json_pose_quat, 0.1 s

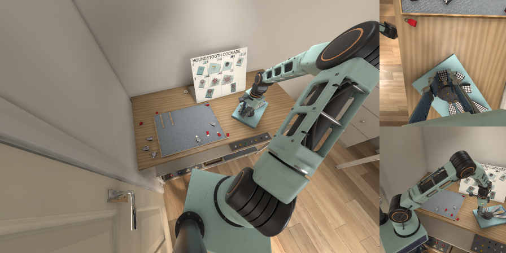R 556 -88 56, 1 -1 -100, 69 72 1, 26. Base. Camera -14 150 731, 50 11 -86, 22 -98 0
{"arm": {"position": [0.556, -0.088, 0.056], "rotation": [0.008, 0.373, 0.928, 0.000], "gripper": 0.026}, "base": [0.000, 0.000, 0.000]}

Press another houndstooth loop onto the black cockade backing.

{"arm": {"position": [0.557, -0.088, 0.054], "rotation": [0.000, 0.373, 0.928, 0.000], "gripper": 0.001}}
